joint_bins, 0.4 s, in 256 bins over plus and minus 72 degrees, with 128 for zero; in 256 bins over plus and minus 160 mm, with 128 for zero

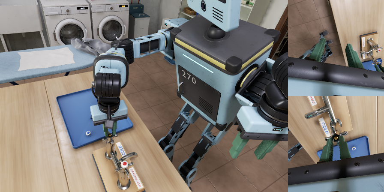R joints 110 0 -79 58 84 -99 -20, 566 20 1032, 0 -1 -100, 98 -21 0, 16. L joints 152 67 -99 107 -65 112 -80, 389 372 1213, 0 1 -100, 83 -56 0, 50. Torso joints 455. Base. Camera 755 427 1563, -49 -61 -63, -82 57 9

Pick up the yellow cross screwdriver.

127 151 130 158 133 124 133 44 130 128 125 128 128 127 157 116 129 128 128 128
